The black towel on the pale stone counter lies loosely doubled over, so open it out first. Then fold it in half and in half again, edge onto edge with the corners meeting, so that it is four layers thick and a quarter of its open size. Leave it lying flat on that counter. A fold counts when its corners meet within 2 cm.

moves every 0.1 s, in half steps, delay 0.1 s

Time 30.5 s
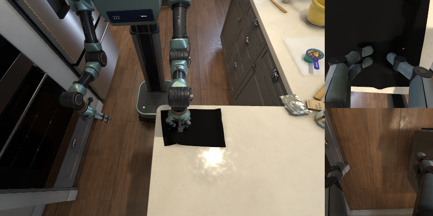C562 R386690335500600501600500493126t500425646i512574647m488574647e391644414 L506664313501600496400501504032t500527645i512478646m488477646e510633390

Lt500504500
Li500501500m500497500
Lt500493499i500505499m500507500
L501500502t500487498i500509498m500513499
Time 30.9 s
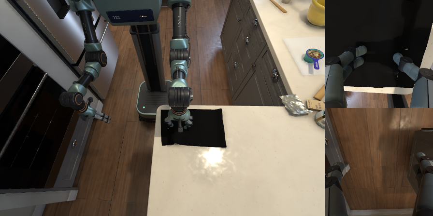C562 R386690335500600501600500493126t500425646i512574647m488574647e391644414 L506664313501600496400501504051t500535645i512470646m488464646e510633390

Lt500482496i500512497m500516498
L499500503t500487497
L499500503t500494500i500506500m500507500
L501500502t500500502
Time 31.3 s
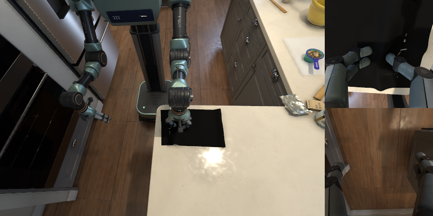C562 R386690335500600501600500493126t500425646i512574647m488574647e391644414 L506664313501600496400501504023t500519642i512481644m488478644e510633390

L501500502t500502502i500500501m500501501
L499502503i500500501
Lt500502501m500500501
L499502503t500503501
